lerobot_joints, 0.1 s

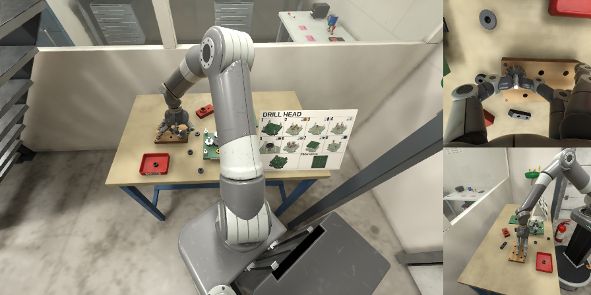R joints 31 43 30 100 -38 49 -58, 625 -67 53, 4 5 -100, 56 83 6, 6, tips 0 -18 157, 30 112 167, 0 11 159, -30 113 167. Torso joints 816. Base. Head -36 55. Camera -1 114 795, 46 -34 -82, -59 -81 0
{"j1.pos": 30.9, "j2.pos": 42.6, "j3.pos": 29.9, "j4.pos": 100.4, "j5.pos": -38.3, "j6.pos": 49.1, "j7.pos": -58.1, "grip.pos": 4, "thumb_x.pos": 0.0, "thumb_y.pos": -18.2, "thumb_z.pos": 157.4, "index_x.pos": 30.3, "index_y.pos": 112.4, "index_z.pos": 166.6, "middle_x.pos": 0.0, "middle_y.pos": 11.2, "middle_z.pos": 159.4, "ring_x.pos": -30.3, "ring_y.pos": 112.6, "ring_z.pos": 166.6, "t1.pos": 816.5, "forward.pos": 0.0, "left.pos": 0.0, "turn_left.pos": 0.0, "pan.pos": -36.1, "tilt.pos": 55.0}

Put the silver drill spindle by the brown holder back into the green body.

{"j1.pos": 31.4, "j2.pos": 41.1, "j3.pos": 30.6, "j4.pos": 100.5, "j5.pos": -37.8, "j6.pos": 50.6, "j7.pos": -59.0, "grip.pos": 0, "thumb_x.pos": 0.0, "thumb_y.pos": -10.1, "thumb_z.pos": 153.3, "index_x.pos": 30.3, "index_y.pos": 104.4, "index_z.pos": 171.6, "middle_x.pos": 0.0, "middle_y.pos": -1.6, "middle_z.pos": 152.2, "ring_x.pos": -30.3, "ring_y.pos": 104.6, "ring_z.pos": 171.6, "t1.pos": 816.6, "forward.pos": 0.0, "left.pos": 0.0, "turn_left.pos": 0.0, "pan.pos": -36.0, "tilt.pos": 55.0}
